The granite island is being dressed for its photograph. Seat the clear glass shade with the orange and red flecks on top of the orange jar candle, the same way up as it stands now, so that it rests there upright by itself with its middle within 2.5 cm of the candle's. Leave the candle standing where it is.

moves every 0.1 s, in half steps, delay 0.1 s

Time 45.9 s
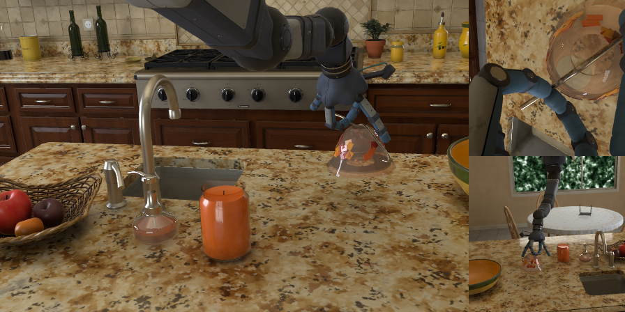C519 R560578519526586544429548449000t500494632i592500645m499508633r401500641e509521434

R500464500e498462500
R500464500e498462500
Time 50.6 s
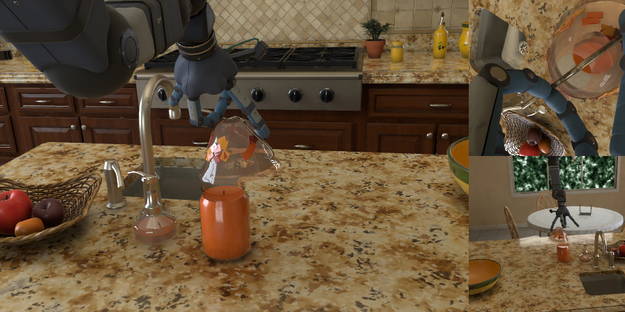C519 R489561469512586550447548430000t500494632i592500645m499508633r401500641e465518373

R482508500t499516487
Rt499516487
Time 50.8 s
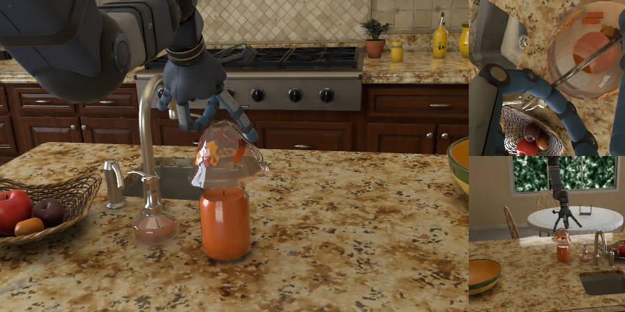C519 R485563469511586550448548429000t500494632i592500645m499508633r401500641e464518373

Rt499516487
Rt499516487
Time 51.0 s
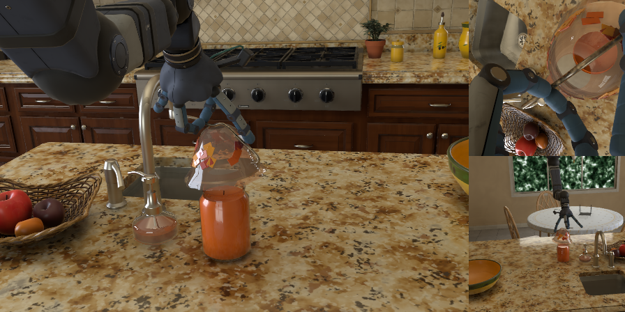C519 R485563469511586550448548429000t500494632i592500645m499508633r401500641e464518373

Rt499516487
Rt498516486
R500498502t498516486
Rt498516486m504472466
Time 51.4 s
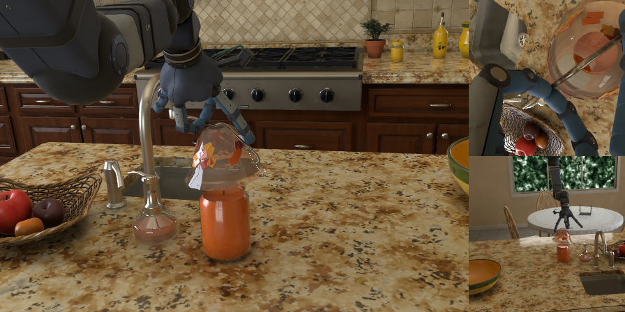C519 R485563469511586550448548429000t500494632i592500645m499508633r401500641e464518373

R502498502t498516487
Rt498516487
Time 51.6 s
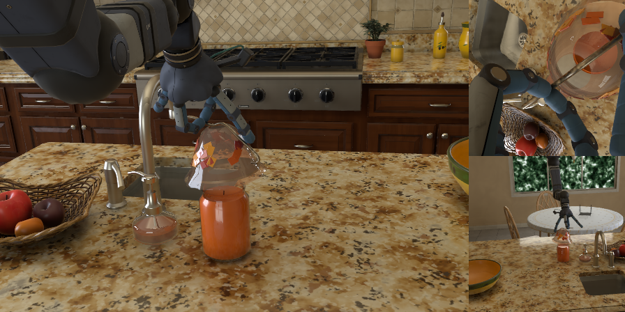C519 R485563469511586550448548429000t500494632i592500645m499508633r401500641e464518373

Rt498516487
Rt498516487
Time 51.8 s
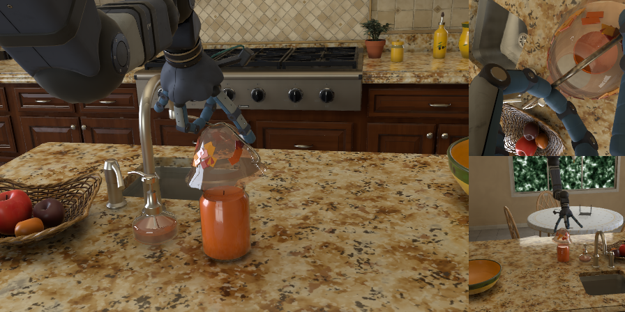C519 R485563469511586550448548429000t500494632i592500645m499508633r401500641e464518373

R498504500t498516487
R496514502t498516487
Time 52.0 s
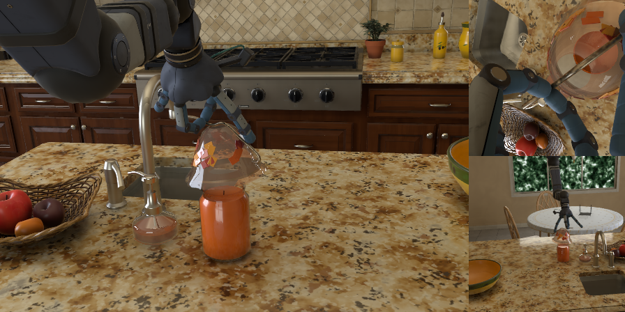C519 R485563469511586550448548429000t500494632i592500645m499508633r401500641e464518373

R496524502t498516487
R496524502500498500500t498515487
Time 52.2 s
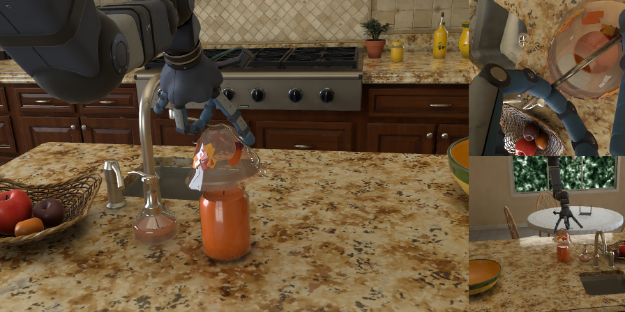C519 R485565470511586550448548429000t500494632i592500645m499508633r401500641e464518373

R498522500t498515487
R502518498t498515487
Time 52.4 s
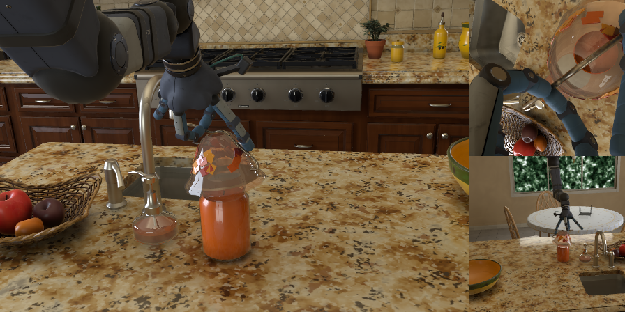C519 R484567470511586550449548429000t500494632i592500645m499508633r401500641e464518373

R504512496t498516487
R508506494500502500500t498515487
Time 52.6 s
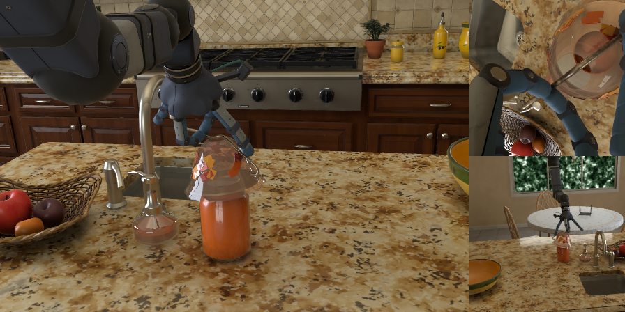C519 R485569469510586550449548429000t500494632i592500645m500508633r401500641e464518372

R508504494t498515487
Rt498515488
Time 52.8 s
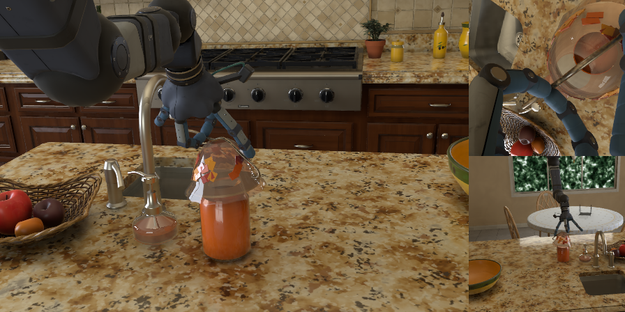C519 R485569469511586550448548429000t500494632i592500645m499508633r401500641e465519372

Rt499515488
Rt499515488
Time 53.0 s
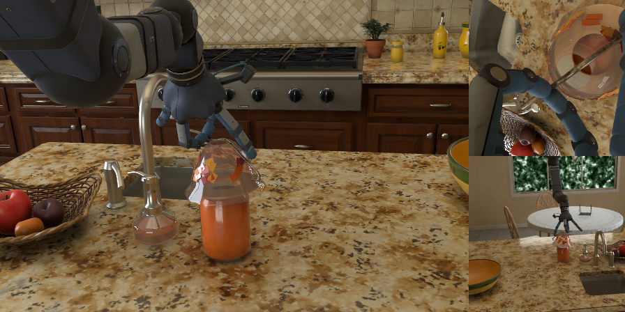C519 R486569469510586551448548429000t500494632i592500645m499508633r401500641e465519372

Rt499515488
Rt499508494m502483484
Rt500501500m500499500r499500500
Rt500499500m500501500
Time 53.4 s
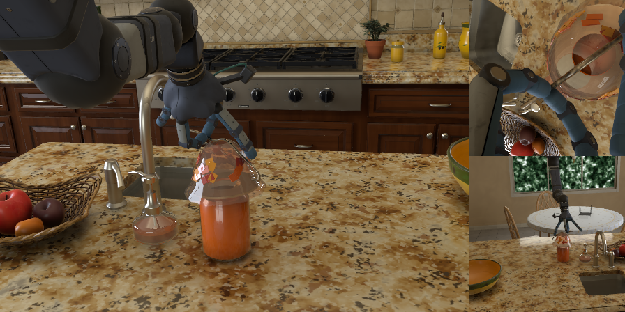C519 R486569469511586551448548429000t500494633i592500645m499508633r400500641e465519372

R500504498
Rt500499500m500501500
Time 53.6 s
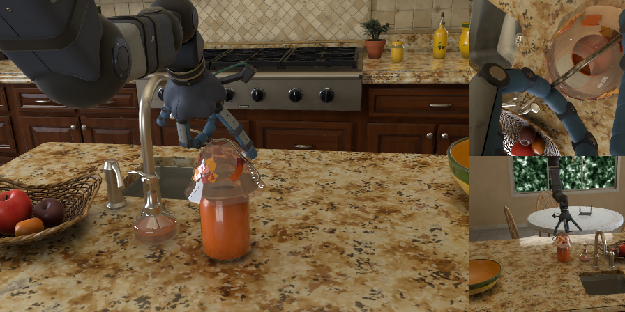C519 R486569469511586550448548429000t500493632i592500645m499509633r401500641e465519372

Rt500498500m500502500r501500501
Rt500494500i501500499m500506500r499500500
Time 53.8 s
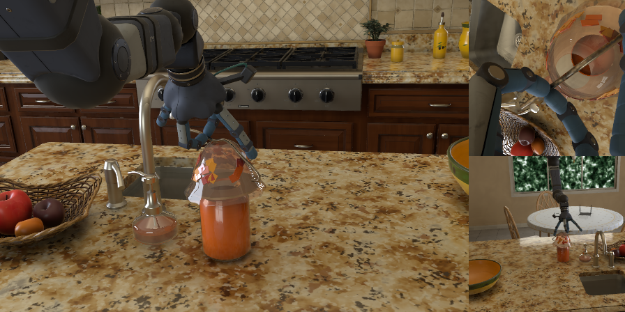C519 R486570469511586550448548429001t500492632i592500645m499509633r400500641e465519372

Rt500489500i512500493m501510500r493500495
Rt500486500i514500492m501511500
